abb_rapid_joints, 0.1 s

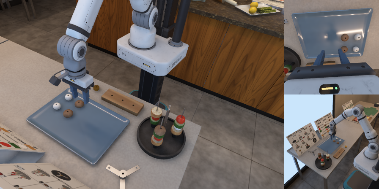R joints -8 34 103 0 43 1, 591 73 137, 0 0 -100, 11 -99 0, 45. Torso joints 522. Base. Camera 931 534 708, -63 -35 -70, -57 82 10
MoveAbsJ [-7.7,33.9,102.7,0.3,43.4,1.3], vmax, fine, tool0;
g_MoveTo 45.1;
Set_torso [522.4];
Set_base [0.0,0.0,0.0];

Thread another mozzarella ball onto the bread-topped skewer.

MoveAbsJ [-3.1,36.7,101.8,0.0,41.4,-3.1], vmax, fine, tool0;
Set_base [0.2,0.0,0.0];
